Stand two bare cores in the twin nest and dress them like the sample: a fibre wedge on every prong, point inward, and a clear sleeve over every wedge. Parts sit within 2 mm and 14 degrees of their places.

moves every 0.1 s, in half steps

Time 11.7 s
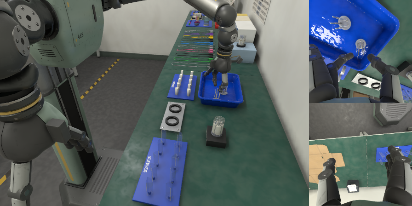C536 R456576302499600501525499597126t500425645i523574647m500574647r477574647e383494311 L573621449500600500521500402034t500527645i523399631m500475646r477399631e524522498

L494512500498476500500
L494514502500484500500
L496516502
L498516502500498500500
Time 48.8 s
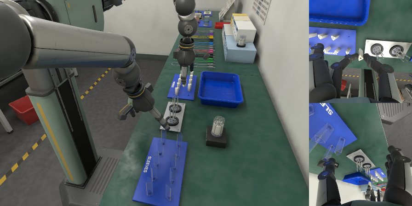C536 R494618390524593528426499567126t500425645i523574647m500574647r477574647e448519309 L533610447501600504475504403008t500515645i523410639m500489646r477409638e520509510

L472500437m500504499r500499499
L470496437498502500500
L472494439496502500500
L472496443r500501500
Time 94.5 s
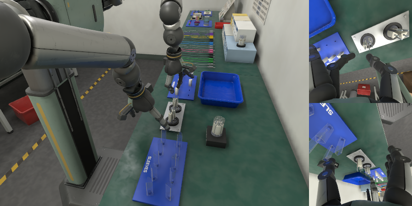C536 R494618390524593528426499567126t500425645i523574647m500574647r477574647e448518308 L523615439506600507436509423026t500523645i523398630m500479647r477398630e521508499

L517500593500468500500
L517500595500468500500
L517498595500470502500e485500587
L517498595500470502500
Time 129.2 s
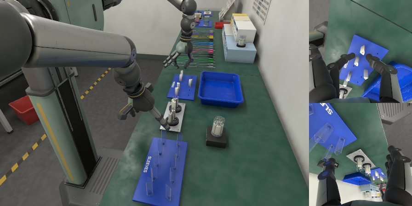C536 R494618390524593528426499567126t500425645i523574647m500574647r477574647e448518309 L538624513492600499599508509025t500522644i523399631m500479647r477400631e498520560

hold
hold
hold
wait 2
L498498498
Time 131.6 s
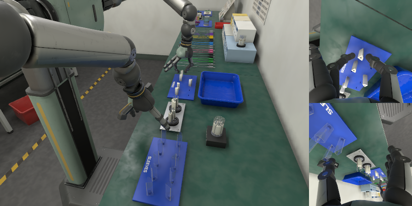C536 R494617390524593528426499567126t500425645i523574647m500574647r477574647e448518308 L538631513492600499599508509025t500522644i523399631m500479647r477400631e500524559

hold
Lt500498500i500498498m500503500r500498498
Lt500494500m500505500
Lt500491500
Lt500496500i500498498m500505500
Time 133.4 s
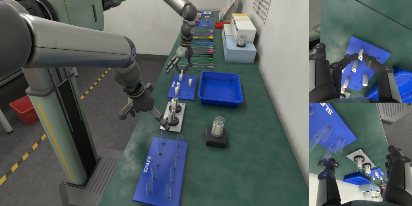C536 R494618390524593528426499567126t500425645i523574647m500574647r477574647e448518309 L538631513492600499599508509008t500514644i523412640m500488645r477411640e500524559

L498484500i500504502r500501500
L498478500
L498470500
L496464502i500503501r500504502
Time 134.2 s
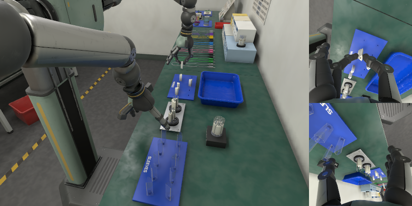C536 R494617390524593528426499567126t500425645i523574647m500574647r477574647e448518309 L537614507492600500600508499008t500513644i523420645m500488645r477418644e498519560

L485460420502530502500
L481480405500532500500
L478494399500534500500e549480426
L479494403500536500500
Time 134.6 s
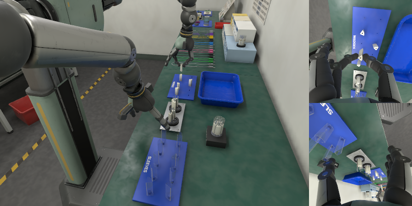C536 R494618390524593528426499567126t500425645i523574647m500574647r477574647e448518309 L534610489492600503597509478008t500513644i523422645m500488645r477422645e508513547

L479494403500536500500
L480496401500534500500
L480500399500534500500e537488403
L480500397500534500500
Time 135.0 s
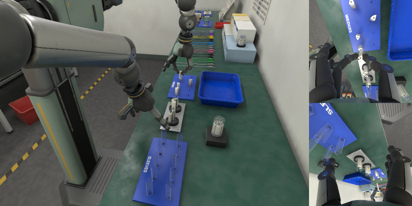C536 R494618390524593528426499567126t500425645i523574647m500574647r477574647e448518309 L531610468493600505588509453007t500513644i523422645m500488645r477422645e517510528

L480498399500534500500
L478496401498534502500e518490399
L476494401498534500500e506472394
L479494403500534500500
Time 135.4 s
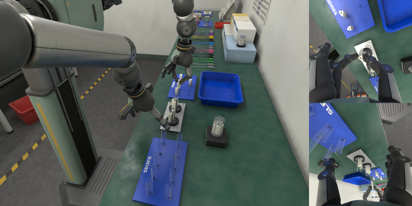C536 R494618390524593528426499567126t500425645i523574647m500574647r477574647e448518309 L526609442494600508570510429007t500513644i523422645m500488645r477422645e520507505

L479498417500530500500
L486506444498518500500e496500440
L491510466498510500500
L495508484500506500500
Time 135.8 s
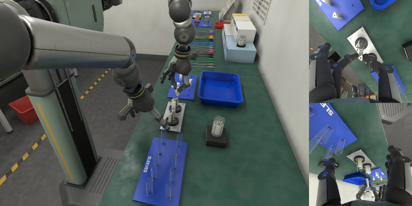C536 R494618390524593528426499567126t500425645i523574647m500574647r477574647e448518309 L524611431495599509561510421007t500513644i523422645m500488645r477422645e520506490

L496506492
L498504498498500498500
hold
hold
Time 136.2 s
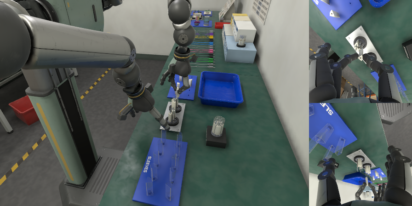C536 R494618390524593528426499567126t500425645i523574647m500574647r477574647e448518309 L524612429495600508560509421007t500513644i523422645m500488645r477422645e520506489

hold
Lt500495498i500501500m500506498
hold
hold
hold
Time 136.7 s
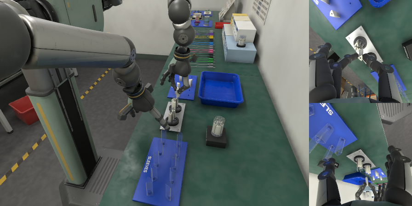C536 R494618390524593528426499567126t500425645i523574647m500574647r477574647e448518308 L524612429495600508560509421007t500513644i523423645m500488646r477422645e520506489

L498498504
L500498506
hold
hold
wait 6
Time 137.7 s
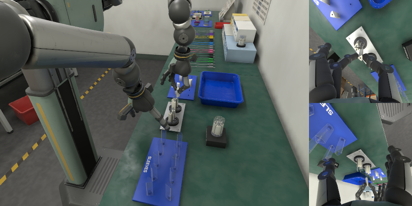C536 R494618390524593528426499567126t500425645i523574647m500574647r477574647e448518309 L524612430495600508560509421007t500513644i523423645m500488646r477422645e520506489

L498504502
L498506502
L498508500
L498506500
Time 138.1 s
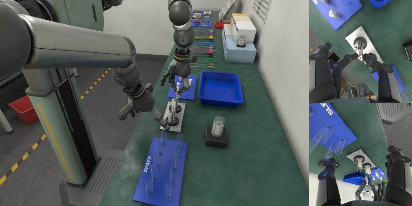C536 R494618390524593528426499567126t500425645i523574647m500574647r477574647e448518309 L524613430495600508560509421007t500513644i523423645m500488646r477422645e520507489

L498506500
L498508500
L498508502
L500506502
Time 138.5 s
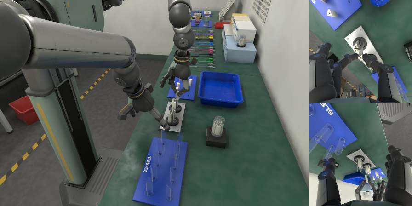C536 R494618390524593528426499567126t500425645i523574647m500574647r477574647e448518309 L524615429495600508560509421007t500513644i523423645m500488646r477422645e520509488

hold
L498500502
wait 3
L498504504
L498508504
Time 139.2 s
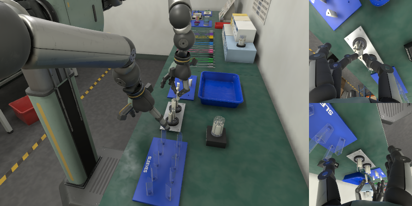C536 R494618390524593528426499567126t500425645i523574647m500574647r477574647e448518309 L524616430495600508560509421007t500513644i523423645m500488646r477422645e521509488

L496510504
L496508504
L496506504
L498506502
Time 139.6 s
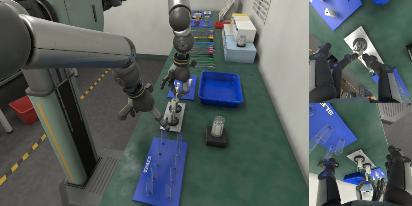C536 R494618390524593528426499567126t500425645i523574647m500574647r477574647e448518309 L524618430495600508560509421007t500513644i523423645m500488646r477422645e521510488

L498506502
L498504504
L498502504
hold
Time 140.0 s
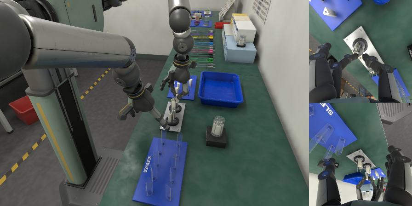C536 R494618390524593528426499567126t500425645i523574647m500574647r477574647e448518309 L524619430495600508560509421007t500513644i523423645m500488646r477422645e521511488

hold
hold
hold
L500500500
L502500498
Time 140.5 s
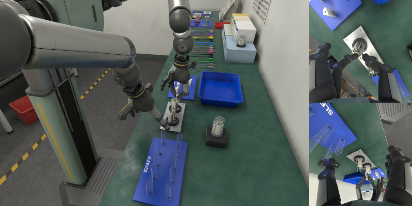C536 R494618390524593528426499567126t500425645i523574647m500574647r477574647e448518309 L524619430495600508560509421007t500513644i523423645m500488646r477422645e521511488

hold
L500498502
hold
hold
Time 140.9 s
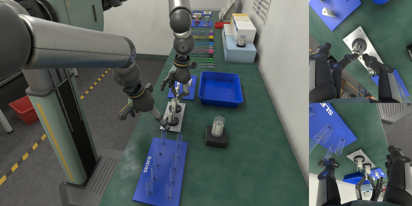C536 R494618390524593528426499567126t500425645i523574647m500574647r477574647e448518309 L524619430495600508560509421007t500513644i523423645m500488646r477422645e521511487

hold
hold
hold
Lt500497499m500503499
Lt500501500m500501500
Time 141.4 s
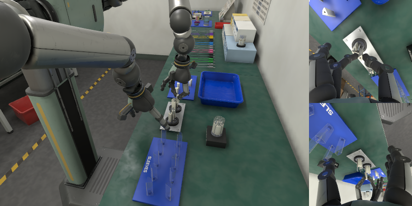C536 R494618390524593528426499567126t500425645i523574647m500574647r477574647e448518309 L524619430495600508560509421007t500513644i523423645m500488646r477422645e521511487

Lm500499500
Lt500501500
Lt500501500m500499500
Lt500501500m500499500
Lt500502500m500499500
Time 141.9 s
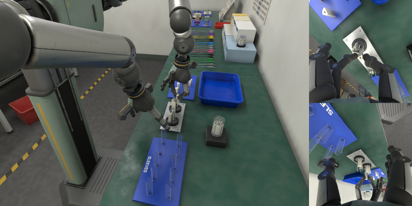C536 R494618390524593528426499567126t500425645i523574647m500574647r477574647e448518309 L524619430495600508560509421011t500515644i523423645m500486646r477422645e521511487

Lt500501500
Lt500502500i500490495m500498500r500490495
Lt500502500i500483491r500486492
Lt500502501i500482489r500486492
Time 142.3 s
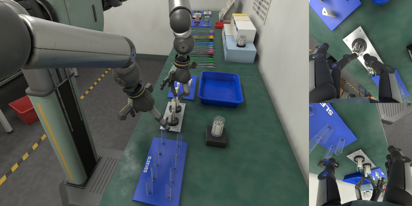C536 R494618390524593528426499567126t500425645i523574647m500574647r477574647e448518309 L524619430495600508560509421014t500517644i523415641m500484646r477415641e521511487

Lt500502501i500487491m500498501r500487491
Li500490492r500490493
Lr500492494
L500494502i500495496r500494496
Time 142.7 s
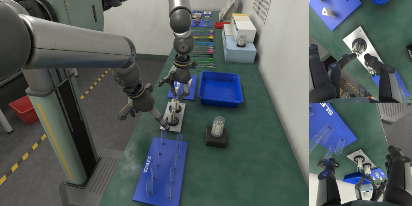C536 R494618390524593528426499567126t500425645i523574647m500574647r477574647e448518309 L524619430495600508560509421018t500518645i523400631m500483647r477401632e521511487

L500486500r500496497
L500480500
L500476498
L500482500
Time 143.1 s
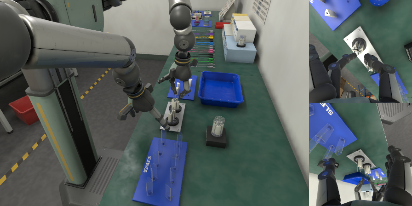C536 R494618390524593528426499567126t500425645i523574647m500574647r477574647e448518309 L525616429495600508560509421018t500518645i523397629m500483647r477397629e520509488

hold
hold
hold
hold
L499498516498498500500t500503500m500498500
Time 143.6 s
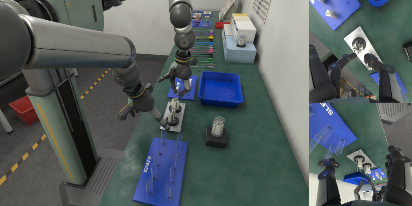C536 R494618390524593528426499567126t500425645i523574647m500574647r477574647e448518309 L525615429495600508560509421018t500518645i523397629m500483647r477397629e520509488

L501496532498494500500t500505500m500496500
L508496552500486500500t500504500
L510498566500478500500
L511500572500472500500
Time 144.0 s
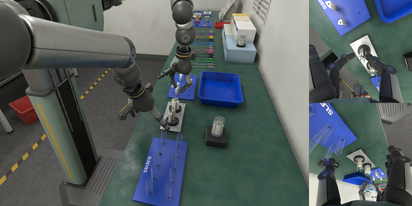C536 R494618390524593528426499567126t500425645i523574647m500574647r477574647e448518309 L526615441494600507570509429025t500522645i523397629m500479647r477397629e521509498

L511500576500468500500
L509498578500466500500e495500574
L509498580500466500500
L511500580500466500500
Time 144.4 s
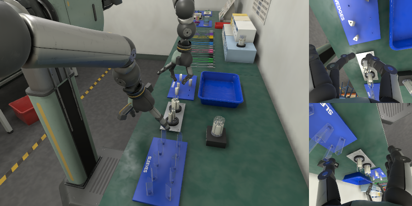C536 R494618390524593528426499567126t500425645i523574647m500574647r477574647e448518308 L528615458493600505585508449026t500523645i523397629m500479647r477397629e520509515

L511502578500466500500
L513502576500466500500
L513502578500466500500
L513502576500468500500e474506565
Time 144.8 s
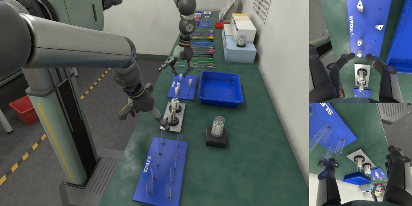C536 R494618390524593528426499567126t500425645i523574647m500574647r477574647e448518308 L531616474492600502596508473026t500523645i523397629m500479647r477397629e515512532

L511502574500468500500
L509502574500466500500
L509502572500466500500
L508506564500472500500
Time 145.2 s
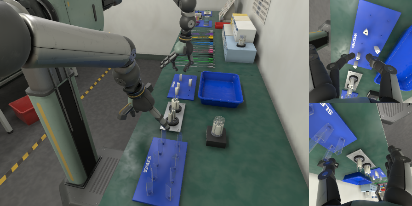C536 R494617390524593528426499567126t500425645i523574647m500574647r477574647e448518308 L533616490491600500600509497026t500523645i523397629m500479647r477397629e508514546

L508512554502478500500
L506524544502482500500
L505532536500486498500
L503530528500490498500
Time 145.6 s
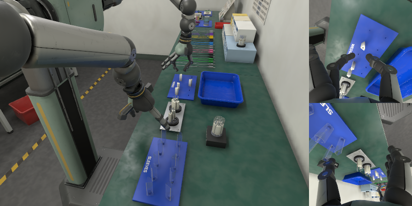C536 R494618390524593528426499567126t500425645i523574647m500574647r477574647e448518309 L535622499492600499599508510026t500523645i523397629m500479647r477397629e504518553

L501520520
L500510510500498500500
Le504494494
hold
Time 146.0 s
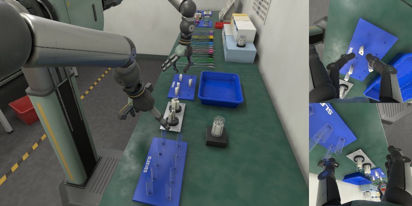C536 R494617390524593528426499567126t500425645i523574647m500574647r477574647e448518309 L535624501492600499599508511026t500523645i523397629m500479647r477397629e503519554

hold
hold
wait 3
L498498498
hold
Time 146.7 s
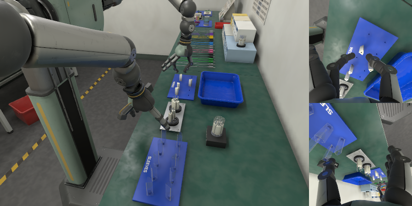C536 R494618390524593528426499567126t500425645i523574647m500574647r477574647e448518309 L535624501492600499599508511026t500523645i523397629m500479647r477397629e504519554

L498498498
hold
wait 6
L496510500
L494520500e506520498
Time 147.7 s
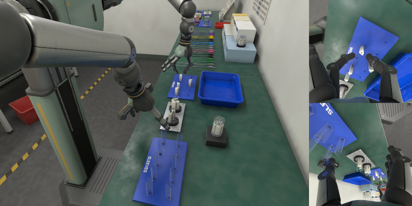C536 R494617390524593528426499567126t500425645i523574647m500574647r477574647e448518309 L535626501492600499599508511026t500523645i523397629m500479647r477397629e504519554

L496522502
L496522502e504522498
L496518500
L498514500
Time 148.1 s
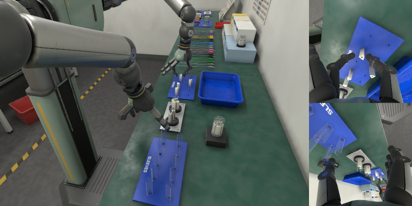C536 R494618390524593528426499567126t500425645i523574647m500574647r477574647e448518309 L535631501492600499599508511026t500523645i523397629m500479647r477397629e504524554

L498506500
hold
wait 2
Lt500496500m500504500
Lt500495500m500506500
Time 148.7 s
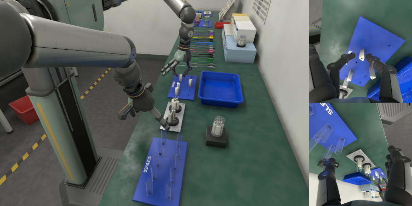C536 R494617390524593528426499567126t500425645i523574647m500574647r477574647e448518309 L535631501492600499599508511023t500521645i523397629m500480647r477397629e504524554

Lt500495500
Lt500495500m500506500
Lt500495500m500505500
Lt500498500m500503499
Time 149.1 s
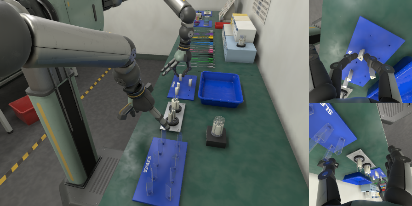C536 R494618390524593528426499567126t500425645i523574647m500574647r477574647e448518309 L535631501492600499599508511013t500517645i523397629m500486647r477397629e504524554

Lt500495498i500502502m500507497r500502501
Lt500494497i500506505m500511495r500506505
Li500506505m500510496r500506505
Lt500494498i500506505r500506505
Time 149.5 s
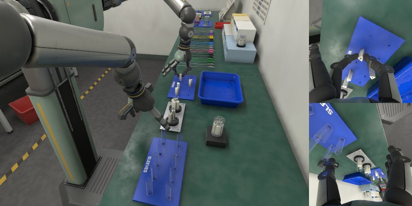C536 R494618390524593528426499567126t500425645i523574647m500574647r477574647e448518309 L535631501492600499599508511009t500515644i523402633m500488646r477402633e504524554

Li500506505m500508497r500506505
Li500506505r500507505
Li500507505r500507505
hold
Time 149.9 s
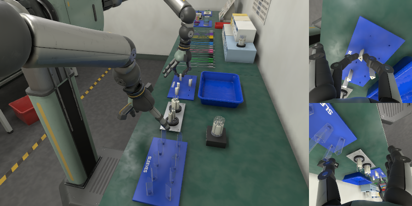C536 R494618390524593528426499567126t500425645i523574647m500574647r477574647e448518309 L535631501492600499599508511007t500514644i523409639m500489646r477410639e504524554

Lr500505503
L498496500i500503502
L498492498
L498484498r500503502
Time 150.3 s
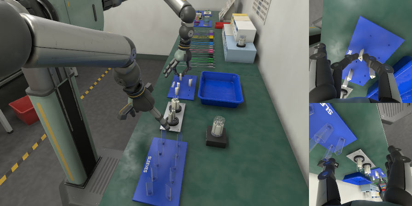C536 R494618390524593528426499567126t500425645i523574647m500574647r477574647e448518309 L535630501492600499599508511007t500514644i523412641m500489646r477414642e504524554

L498478500
L498472502
L498466500
L496458494500502500500r500499499
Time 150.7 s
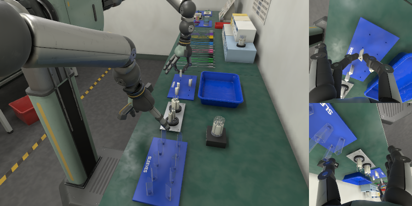C536 R494617390524593528426499567126t500425645i523574647m500574647r477574647e448518309 L535624501492600499599508511007t500514644i523413641m500489646r477416643e503522555

L496452488502506502500
L495450474502516502500
L490450454500526502500r500502501
L488458438500532502500
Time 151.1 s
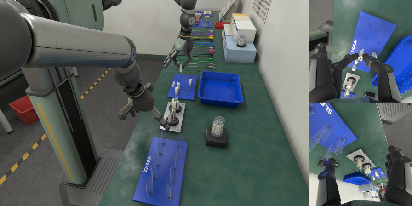C536 R494617390524593528426499567126t500425645i523574647m500574647r477574647e448518309 L534614494491600500600509497007t500514644i523413641m500489646r477416643e505517552

L484476431502534502500e536472439
L481488425502536502500
L479492421502536500500
L477494417500534502500
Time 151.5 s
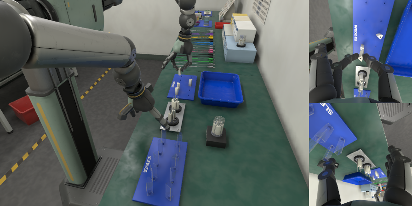C536 R494618390524593528426499567126t500425645i523574647m500574647r477574647e448518309 L530611477491599505595510471007t500514644i523413641m500489646r477418643e512512538

L479494415500534502500
L483496415500534502500e527478409
L483498417500534502500e519468403
L483498417500534500500
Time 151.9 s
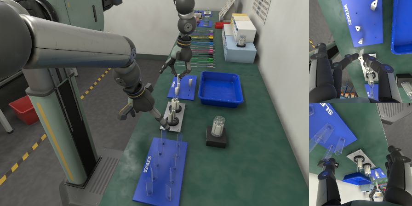C536 R494618390524593528426499567126t500425645i523574647m500574647r477574647e448519309 L527611458491599508584512447007t500514644i523413641m500489646r477418643e518508519

L481496419500534500500
L479498421500534502500
L481500419500534502500e503492408
L481498417500534500500
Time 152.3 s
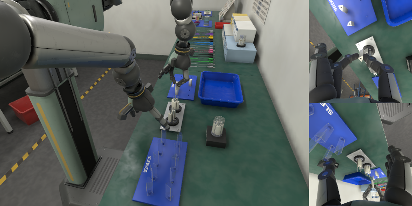C536 R494617390524593528426499567126t500425645i523574647m500574647r477574647e448518309 L524611440492599511568513428007t500514644i523413641m500489646r477418644e520506499

L481496419500536500500
L479496423500536502500
L483496425500534500500t500497499i500498499m500504499
L483496425500532500500t500498499i500496497m500502500r500498498
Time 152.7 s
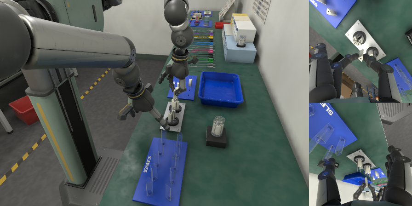C536 R494618390524593528426499567126t500425645i523574647m500574647r477574647e448518309 L521610424494599513549514414007t500514644i523413641m500489646r477418644e518505480

L483498421500534502500i500494496r500496497
L486502430500528502500i500494496r500494496
L488506454498518500500m500504499r500494497
L493510478498510500500
